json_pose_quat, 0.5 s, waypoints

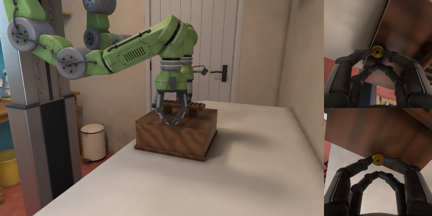R 545 -123 119, 0 0 -100, 88 47 0, 18, tips 19 -16 146, 18 18 146, -18 6 146, -18 -4 146. L 520 100 120, 0 -1 -100, 37 -93 1, 19, tips 18 16 146, 18 -18 146, -18 -3 146, -18 7 146. Base. Camera 763 -740 333, -36 90 -26, 93 37 0
{"right": {"position": [0.545, -0.123, 0.119], "rotation": [0.002, 0.517, 0.856, -0.001], "gripper": 0.018, "thumb": [0.019, -0.016, 0.146], "index": [0.018, 0.018, 0.146], "middle": [-0.018, 0.006, 0.146], "ring": [-0.018, -0.004, 0.146]}, "left": {"position": [0.520, 0.100, 0.120], "rotation": [0.003, 0.982, 0.190, 0.000], "gripper": 0.019, "thumb": [0.018, 0.016, 0.146], "index": [0.018, -0.018, 0.146], "middle": [-0.018, -0.003, 0.146], "ring": [-0.018, 0.007, 0.146]}, "base": [0.000, 0.000, 0.000]}

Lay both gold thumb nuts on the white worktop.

{"right": {"position": [0.553, -0.113, 0.121], "rotation": [0.001, 0.171, 0.985, -0.002], "gripper": 0.004, "thumb": [0.018, 0.006, 0.135], "index": [0.018, -0.013, 0.130], "middle": [-0.018, -0.023, 0.127], "ring": [-0.018, 0.028, 0.125]}, "left": {"position": [0.530, 0.091, 0.119], "rotation": [0.003, 0.844, 0.536, -0.003], "gripper": 0.004, "thumb": [0.018, -0.006, 0.136], "index": [0.018, 0.011, 0.132], "middle": [-0.018, 0.028, 0.126], "ring": [-0.018, -0.023, 0.128]}, "base": [0.000, 0.000, 0.001]}
